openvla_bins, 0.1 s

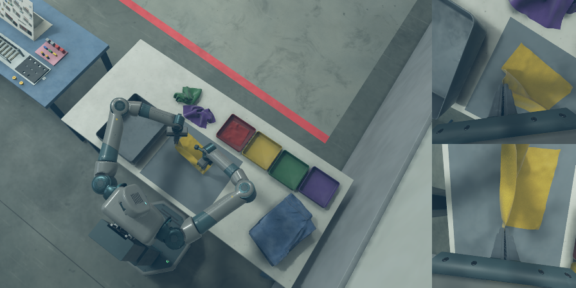R -77 150 2138, -15 44 88, 66 -62 42, 2. L -262 -14 2175, -15 44 88, 99 2 16, 2. Base. Camera 2976, 5 -34 -94

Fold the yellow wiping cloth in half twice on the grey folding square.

128 128 128 128 128 128 0 128 128 128 128 128 128 0 128 128 128
